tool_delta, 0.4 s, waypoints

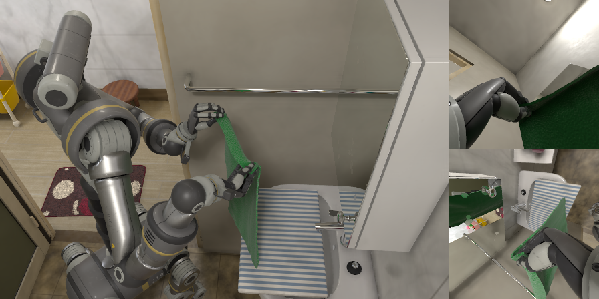R 29 731 636, 61 -16 78, 26 96 -1, 0, tips 11 35 104, 18 42 105, 4 43 106, -10 39 103, -23 40 92. L -50 731 836, 98 -20 -3, 20 98 4, 0, tips 11 -34 105, 18 -42 105, 3 -42 106, -10 -39 103, -23 -40 92. Camera 2064, -4 72 69, 100 5 0

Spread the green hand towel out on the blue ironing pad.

R500500500t508539473i497476486m500487492r500500500l501500500 L500499500500500500500t508460473i497524486m502514492r500499500l500500500
